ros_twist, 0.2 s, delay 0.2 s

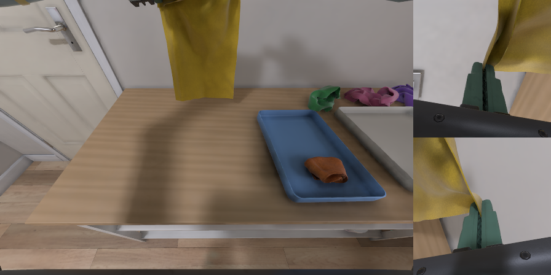R 749 -89 1139, 84 24 -48, 50 -3 86, 2. L 748 128 1122, 87 -13 -48, -49 -4 -87, 2. Base. Head 0 49. Camera 240 0 1145, 66 0 -75, 0 -100 0

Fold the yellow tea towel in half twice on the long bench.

right_twist: {linear: {x: 0.000, y: 0.000, z: 0.000}, angular: {x: 0.00, y: 0.00, z: 0.00}}
right_gripper: {position: 0.004}
left_twist: {linear: {x: 0.005, y: 0.000, z: -0.003}, angular: {x: 0.00, y: 0.00, z: 0.00}}
left_gripper: {position: 0.001}
cmd_vel: {linear: {x: 0.000, y: 0.000}, angular: {z: 0.00}}
head: {pan: 0.00, tilt: 0.00}
